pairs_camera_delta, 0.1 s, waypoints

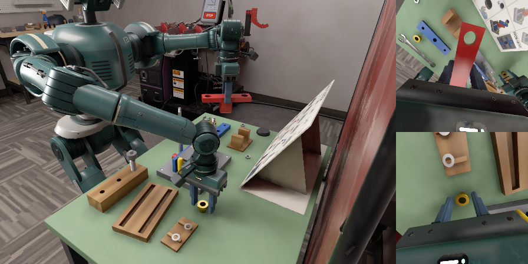R 14 196 671, -1 87 49, -84 -27 47, 44. L 96 -118 832, -1 87 48, 7 48 -87, 38. Base. Camera 522, 1 -87 -49

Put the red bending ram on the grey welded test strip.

R: position x=-1 y=-1 z=+0 rotation rx=+0.6 ry=+0.4 rz=-0.7 | L: position x=-24 y=-1 z=-23 rotation rx=-0.1 ry=+10.3 rz=+5.7 grip=-10 | base forward=+1 left=+0 turn_left=+0.0
